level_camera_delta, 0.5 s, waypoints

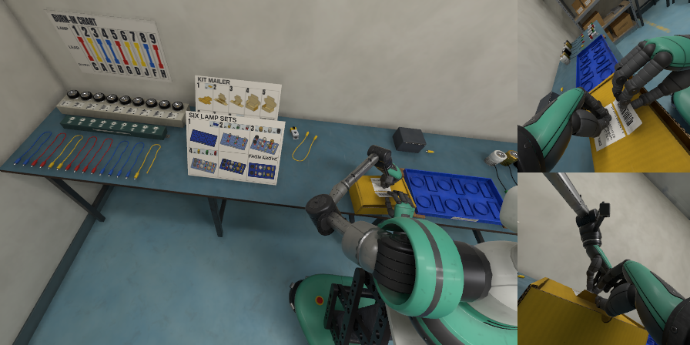R 583 841 487, 4 39 92, 13 -91 38, 14, tips 15 32 124, 21 61 125, 4 62 126, -13 62 122, -28 64 109. L 587 856 553, 1 100 0, -100 1 0, 0, tips 14 -46 123, 22 -50 125, 5 -49 125, -12 -51 122, -28 -53 109. Base. Camera 1746, 4 82 58, 100 -5 0

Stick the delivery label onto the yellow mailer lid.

R500501502500500500499t500500500i500500500m500500500l501500500 L498506515500500501500t505476487i498516492m500506497r500500500l500500500 B500500500
